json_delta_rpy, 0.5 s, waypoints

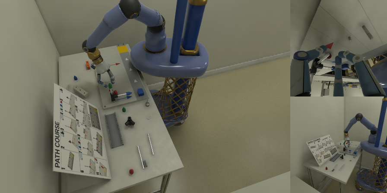R 325 277 60, -39 17 -90, -80 -55 24, 23, tips 0 -43 147, 7 4 146, -7 3 146. Base. Camera 69 1065 868, 4 -64 -77, -100 -5 -1

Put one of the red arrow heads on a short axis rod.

{"arm": {"position": {"x": -15.4, "y": 18.9, "z": -14.8}, "rotation": {"roll": 0.0, "pitch": 0.0, "yaw": 0.9}, "grip": 0.15, "thumb": {"thumb_x": 0.0, "thumb_y": 0.0, "thumb_z": -0.1}, "index": {"index_x": -1.7, "index_y": -0.3, "index_z": -0.3}, "middle": {"middle_x": 1.4, "middle_y": -0.3, "middle_z": -0.5}}}
